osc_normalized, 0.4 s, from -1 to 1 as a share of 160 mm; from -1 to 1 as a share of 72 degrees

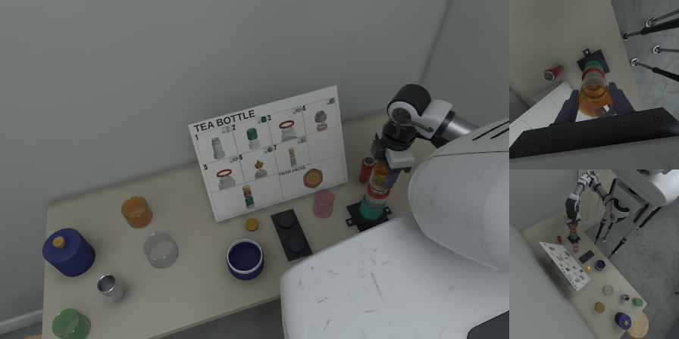R 517 -200 209, 0 0 -100, -96 29 0, 53. Base. Camera 108 250 951, 59 -18 -79, -36 -93 -6

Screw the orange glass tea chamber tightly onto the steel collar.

[0.003, -0.005, -0.044, 0.002, 0.002, 0.013, 0.21, 0.000, 0.000, 0.000]
